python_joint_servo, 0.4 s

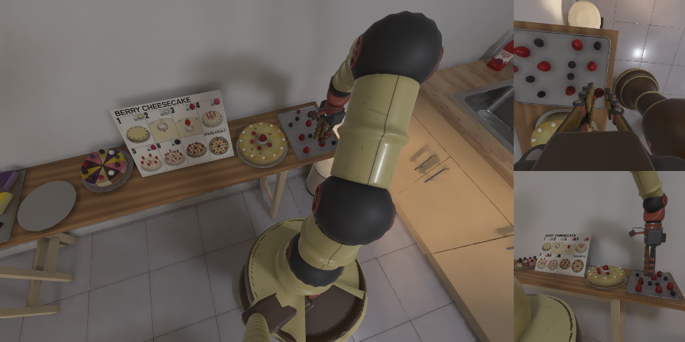R joints 45 11 33 94 0 41 50, 411 -382 113, 0 -1 -100, -100 9 0, 20. Torso joints 250. Base. Camera 32 155 865, 43 -24 -87, -49 -87 0
arm.servo_j([0.787, 0.188, 0.584, 1.638, -0.003, 0.720, 0.871])
arm.gripper.move(0.020)
torso.move(0.250)
base.move(0.000, 0.000, 0.000)

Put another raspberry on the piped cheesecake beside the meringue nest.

arm.servo_j([0.787, 0.192, 0.580, 1.633, -0.006, 0.734, 0.863])
arm.gripper.move(0.016)
